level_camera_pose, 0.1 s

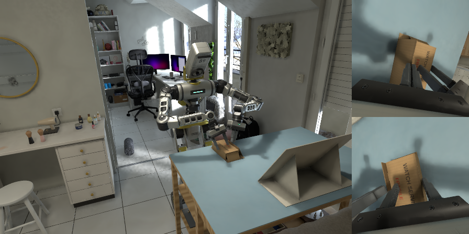R 254 659 1208, 35 91 -23, -90 26 -34, 60. L 325 640 1232, -26 89 -36, -86 -39 -32, 2. Base. Camera 724, -2 35 94, 100 6 0
R563665552535591477410526466060 L581660558474589464414461468002 B500500500

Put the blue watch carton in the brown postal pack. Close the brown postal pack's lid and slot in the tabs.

R554657551532592476409522466066 L585652562478591464412466467042
